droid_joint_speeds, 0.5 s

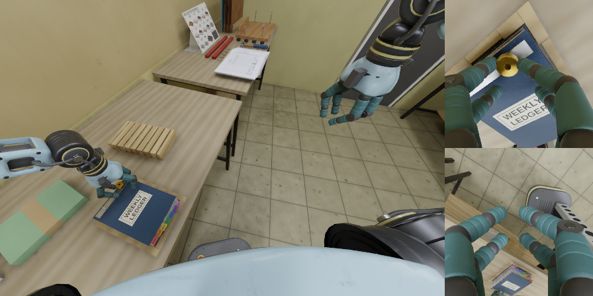R joints -15 102 42 117 -66 108 27, 358 -351 315, 0 1 -100, -99 -17 0, 12, tips 18 -21 131, 19 8 131, -19 8 131, -19 -21 131. L joints -41 121 20 125 -83 57 -19, 382 287 80, 0 0 -100, 37 -93 0, 19, tips 19 5 130, 19 -30 133, -19 -28 131, -19 28 131. Torso joints 729. Base. Camera 127 -16 570, 58 -10 -81, -18 -98 0

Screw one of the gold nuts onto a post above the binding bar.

[-0.01, 0.01, 0.00, -0.01, 0.00, -0.01, 0.00, 0.89, 0.000, 0.000, 0.000, 0.000, 0.000, 0.000, 0.000, 0.000, 0.000, 0.000, 0.000, 0.000, 0.05, -0.10, -0.04, 0.00, -0.03, 0.06, -1.11, 0.96, 0.000, 0.000, 0.000, 0.000, 0.000, 0.000, 0.000, 0.000, 0.000, 0.000, 0.000, 0.000, 0.000, 0.000, 0.000, 0.000]
